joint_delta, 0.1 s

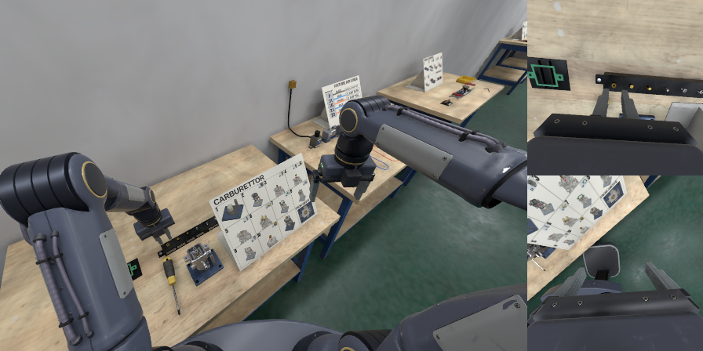R joints -2 6 14 95 -21 85 19, 391 -214 369, 0 0 -100, 0 -100 0, 110. L joints -2 40 -28 99 -2 39 16, 463 339 83, 0 -1 -100, 55 -84 0, 22. Torso joints 593. Base. Camera 56 -5 772, 72 -5 -69, -6 -100 0

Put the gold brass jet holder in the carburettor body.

L515518507496504480494500 B500500500
